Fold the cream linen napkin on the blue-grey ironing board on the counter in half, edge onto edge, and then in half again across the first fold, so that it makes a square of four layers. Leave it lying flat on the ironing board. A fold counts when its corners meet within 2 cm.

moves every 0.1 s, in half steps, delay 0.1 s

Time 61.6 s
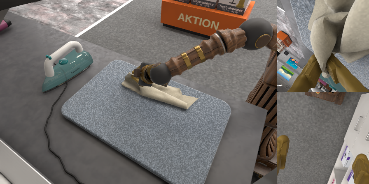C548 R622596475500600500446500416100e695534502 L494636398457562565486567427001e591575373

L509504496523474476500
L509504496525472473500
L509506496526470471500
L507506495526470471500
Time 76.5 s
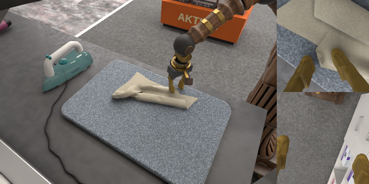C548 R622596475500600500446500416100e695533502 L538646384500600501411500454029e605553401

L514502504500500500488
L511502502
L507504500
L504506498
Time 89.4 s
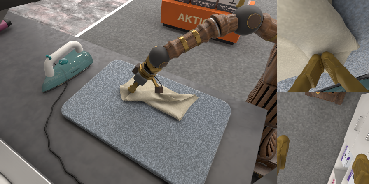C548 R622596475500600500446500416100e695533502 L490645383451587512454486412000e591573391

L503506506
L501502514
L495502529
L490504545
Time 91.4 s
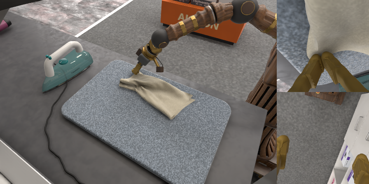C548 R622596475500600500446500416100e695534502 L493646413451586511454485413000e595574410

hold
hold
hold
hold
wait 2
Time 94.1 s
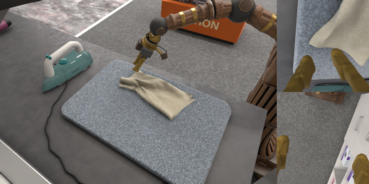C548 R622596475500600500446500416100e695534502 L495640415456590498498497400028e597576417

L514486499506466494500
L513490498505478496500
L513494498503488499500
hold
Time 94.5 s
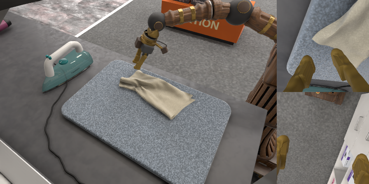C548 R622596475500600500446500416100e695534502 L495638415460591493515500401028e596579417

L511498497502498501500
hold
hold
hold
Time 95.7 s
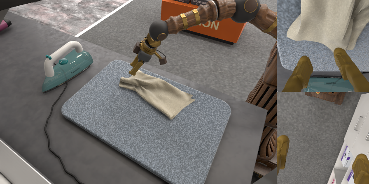C548 R622596475500600500446500416100e695534502 L491635404451587508488502401036e595572408

L499498430502546517500
L501498438503540515500
L503498451502532513500
L504500461501524510500
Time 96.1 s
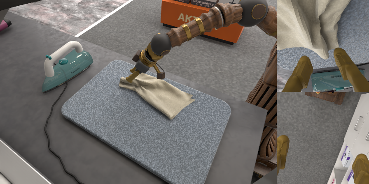C548 R622596475500600500446500416100e695534502 L490635393448583521465501406036e594568395

L505498475
L506498485500508504500
hold
hold
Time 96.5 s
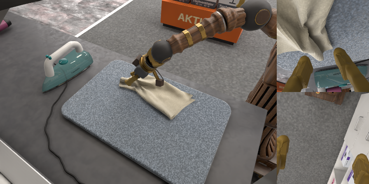C548 R622596475500600500446500416100e695534502 L490635390447581526457500410036e594568388

hold
hold
L505504519500500500488
L504512537
L503526539
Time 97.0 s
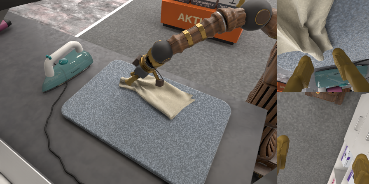C548 R622596475500600500446500416100e695534502 L490635391447581526456500410026e594568388

L505536524500498500500
L507538508
L507534500
L504524493
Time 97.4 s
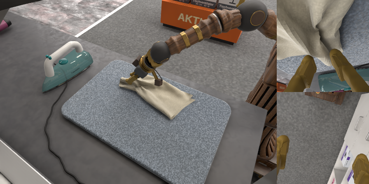C548 R622596475500600500446500416100e695534502 L489641395447581525457500410024e593570390

L502516489502500501489
L499508486
L498504483500500500476
hold
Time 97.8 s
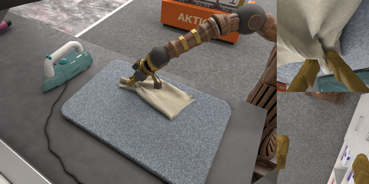C548 R622596475500600500446500416100e695534502 L488644394447581526457501410008e592572389

L502500489
hold
hold
hold
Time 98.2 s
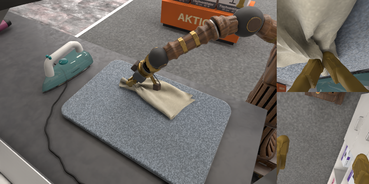C548 R622596475500600500446500416100e695534502 L488644393447581525457500410001e591574388

L506496497
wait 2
L507496495
L505486491498500503500
L502476485497500505500
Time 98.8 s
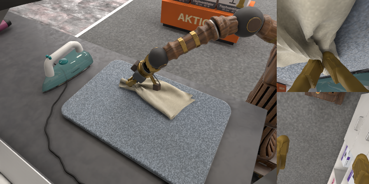C548 R622596475500600500446500416100e695534502 L488644393447581525457500410001e591574388

L494470471493500508500
L486470460490500510500
L478480446485500514500e479556500
L475490439482500515500
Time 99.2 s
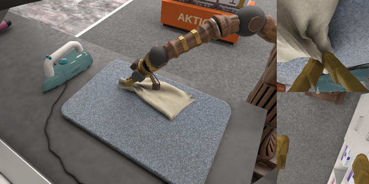C548 R622596475500600500446500416100e695534502 L486641390445580523457497410001e591573387

L475502439484500516500
L479510444487500515500
L488516456
L495514469
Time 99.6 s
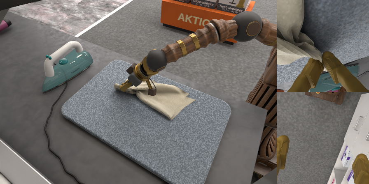C548 R622596475500600500446500416100e695533502 L481640381439578517457486411001e589577385

L501510482
hold
hold
hold
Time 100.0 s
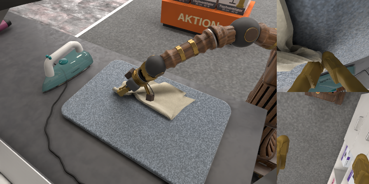C548 R622596475500600500446500416100e695533502 L479643378437576515457483411001e588580383

hold
L511498497
hold
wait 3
L511498497499500502518
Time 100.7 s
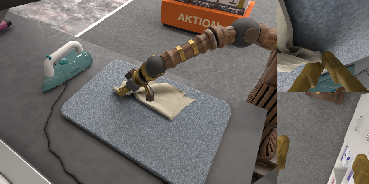C548 R622596475500600500446500416100e695533502 L479643377437576515457483411001e588580383

hold
L511496497
hold
hold
L511488497
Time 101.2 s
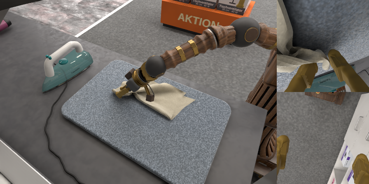C548 R622596475500600500446500416100e695533502 L479643377437576515457482411020e588580383

L512476500
L514462508
L515454518
L515460541499502495500
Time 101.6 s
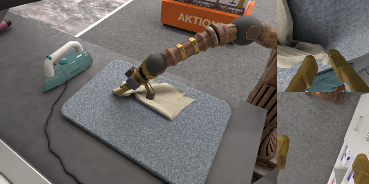C548 R622596475500600500446500416100e695534502 L479640378437576515457483411020e589578383

L516476565496504486480
L514496580496504484500
L510514582
L512520567
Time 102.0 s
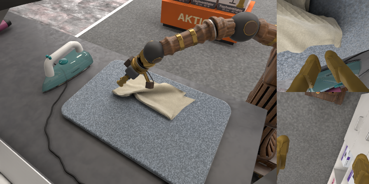C548 R622596475500600500446500416100e695533502 L480636388442580515455484412001e589578388

L517516547
L520510525
hold
hold
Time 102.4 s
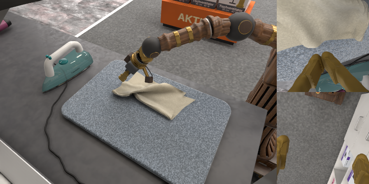C548 R622596475500600500446500416100e695533502 L480639395443581515454484412000e589581393

hold
hold
L518510497502500501500
L523522497
L525532496
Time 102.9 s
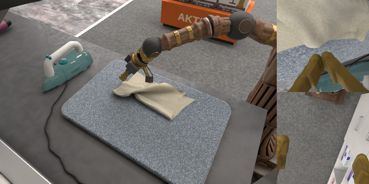C548 R622596475500600500446500416100e695533502 L480639396443581515454484412000e589580394

L524532495
L519526495
L515520497
L515512502
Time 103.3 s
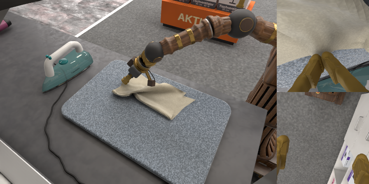C548 R622596475500600500446500416100e695533502 L482645396443581515454484412000e590579395

L518506508
L527502520
L534502533e504516541
L540502542
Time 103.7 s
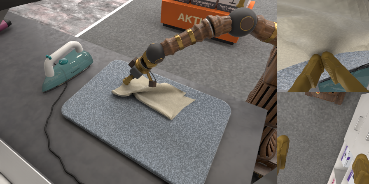C548 R622596475500600500446500416100e695533502 L484646397443581515454484412000e590577396

L543504546
L545504547
L545504547
L541504540500500500500
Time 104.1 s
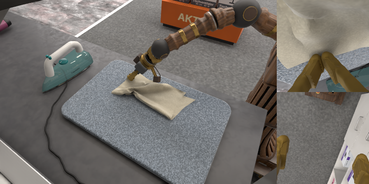C548 R622596475500600500446500416100e695534502 L489646404443581515454484412000e594572402

L537504533
L530504524
L522504517
hold
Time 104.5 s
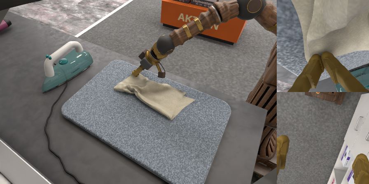C548 R622596475500600500446500416100e695534502 L494646410442580515454484412000e597567405

hold
hold
hold
L509488496
L513470494
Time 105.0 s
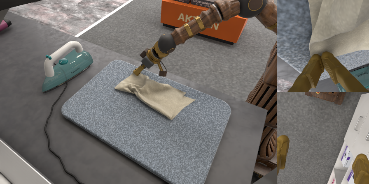C548 R622596475500600500446500416100e695534502 L495646411443580515454484412000e598567406

L523440484499496495500
L539416469497492489500
L564424449494486483500
L585448429492484477500e525480528
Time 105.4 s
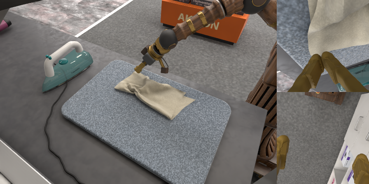C548 R622596475500600500446500416100e695534502 L497640410444582514455485412000e600562407

L599472416492482474500e524482526
L606488409492482474500e520486521
L610494406492480474500
L610500406490480473500
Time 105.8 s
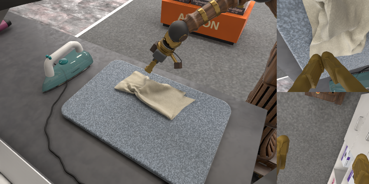C548 R622596475500600500446500416100e695534502 L510633399454588506461486409000e607554409

L611504407491480472500
L609510411491482472500
L603520421492484474500e495512516
L590528432492486477500
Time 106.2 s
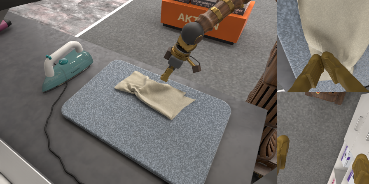C548 R622596475500600500446500416100e695534502 L526634386466594498468487406000e613549409

L573532450494490483500
L554528462
L535520476
hold
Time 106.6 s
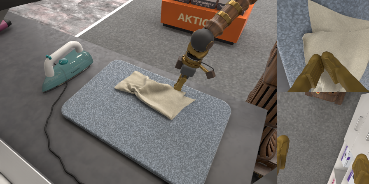C548 R622596475500600500446500416100e695534502 L538638377475597493473487405000e614548409

L510504494500498500500
L506500497
hold
hold
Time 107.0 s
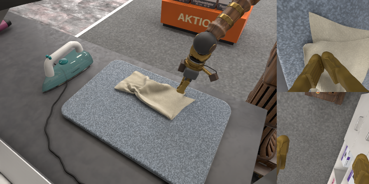C548 R622596475500600500446500416100e695534502 L540640376476597493473486405000e614547409

L499514497
L498530496
L498540496
L499538497
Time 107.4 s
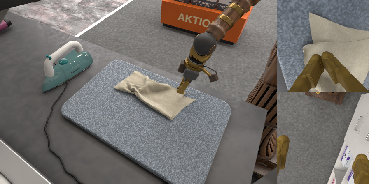C548 R622596475500600500446500416100e695534502 L540641376476597493474486404000e613548409

L502530497
L505522496
L509512492500500500500
L516506488
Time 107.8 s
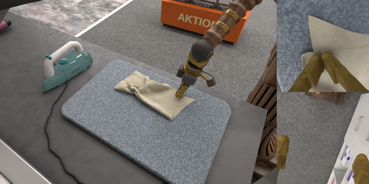C548 R622596475500600500446500416100e695534502 L540647375476597493474486404000e611550407

L525504480
L531504474
L529504473
L525504477
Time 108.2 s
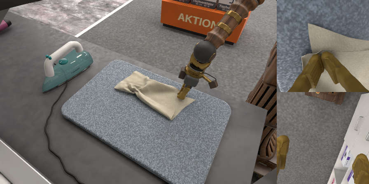C548 R622596475500600500446500416100e695534502 L542647374476597493474486404000e612548406

L518504485
L512502491
L511496493
L515490495e488520528
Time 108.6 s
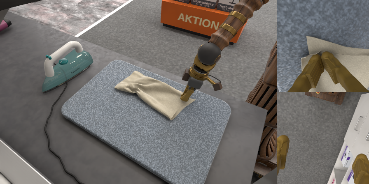C548 R622596475500600500446500416100e695534502 L544647371476597493474487404000e613547404

L522488499e496516530
L529488503e501512531
L530494504e499510525
L527504502e493512519
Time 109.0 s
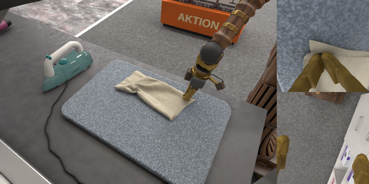C548 R622596475500600500446500416100e695534502 L547646371476597493474487404000e614546405

L521510500
L514510499
hold
L505500499
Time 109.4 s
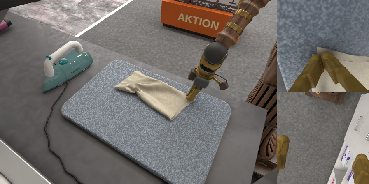C548 R622596475500600500446500416100e695533502 L550647372476597493474486404000e616544405

L502488497
L499472495501498498536
L493452489502492497500
L486440480505484491500
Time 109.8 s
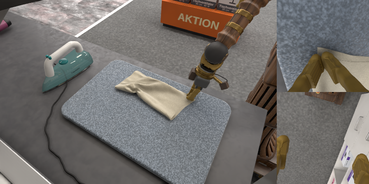C548 R622596475500600500446500416100e695533502 L550646372476597493474487404000e616544405

L466438462508472486500
L448446442510464483500
L430464425512458479500
L424484416510456478500
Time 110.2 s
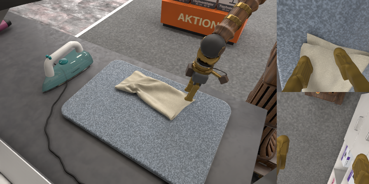C548 R622596475500600500446500416100e695533502 L546637368483598494484491402036e614546405

L427502418510458478500
L435514428508462482500e404614426
L451518441508470486500
L465518457505476491500
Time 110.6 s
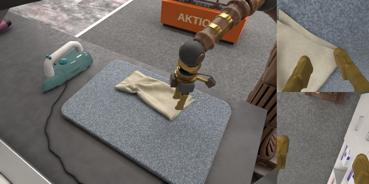C548 R622596475500600500446500416100e695533502 L534636356496600497506498400036e600558394

L481512473505486496500
hold
L500502493
hold
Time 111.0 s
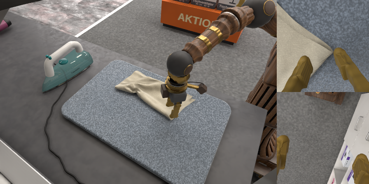C548 R622596475500600500446500416100e695534502 L529638351500600500516500401036e595566387

hold
hold
L502518497
L501536494498502499500
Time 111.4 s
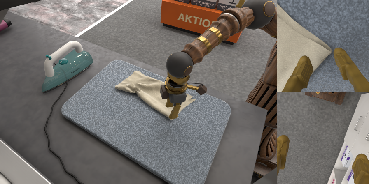C548 R622596475500600500446500416100e695534502 L528639350500600500516500401036e594566387

L501546494
L502544497
L504534498499502502500
L505524499
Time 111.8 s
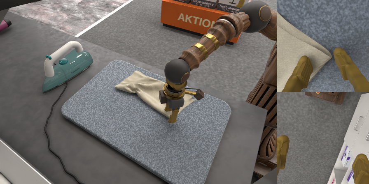C548 R622596475500600500446500416100e695534502 L528645350501600500515499401036e593569386

L504516498
hold
hold
hold
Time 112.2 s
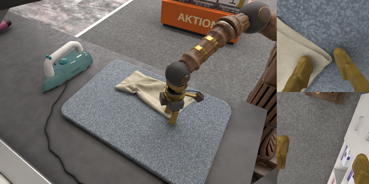C548 R622596475500600500446500416100e695533502 L528647350500600500515500401036e593569386

L502506504
L502506508500500500491
L502508513
L502508517500500500481
L501508514
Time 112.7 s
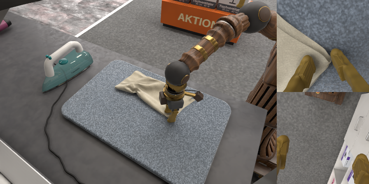C548 R622596475500600500446500416100e695534502 L528647351500600500515500401023e593569386

L502508513500498500492
L502508513500500500492
L503508511
L503506506500500500495
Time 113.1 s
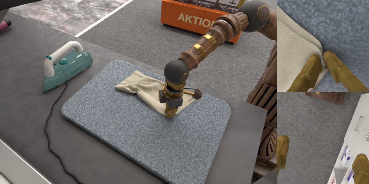C548 R622596475500600500446500416100e695534502 L527647353500600500515500401005e593569388

hold
L503506502
L503506502
hold
